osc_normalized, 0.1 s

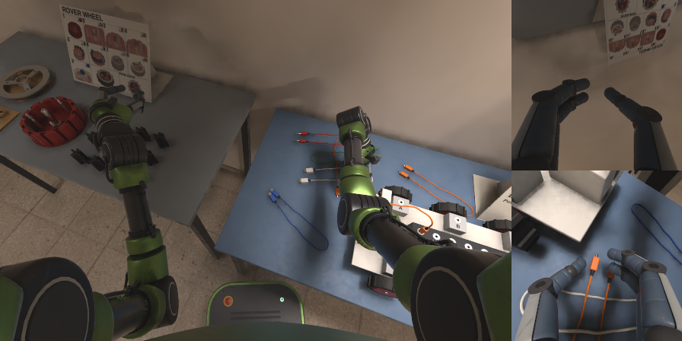R 482 -360 860, -68 13 -72, -12 95 28, 30, tips 0 -24 145, 12 23 146, -12 23 146. L 647 342 1155, 96 -3 -27, 14 90 40, 21, tips 0 20 145, 12 -18 146, -12 -19 147. Base. Head -1 60. Camera 101 -2 1647, 50 -1 -87, -3 -100 0

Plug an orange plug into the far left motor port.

[0.001, -0.001, -0.049, 0.000, 0.000, 0.000, 0.71, 0.000, 0.075, -0.019, 0.000, -0.066, -0.013, 0.000, -0.066, -0.013, 0.000, 0.000, 0.000, 0.000, 0.000, 0.000, 0.67, 0.000, 0.000, 0.000, 0.000, 0.000, 0.000, 0.000, 0.000, 0.000, 0.000, 0.000, 0.000, 0.000, 0.000]
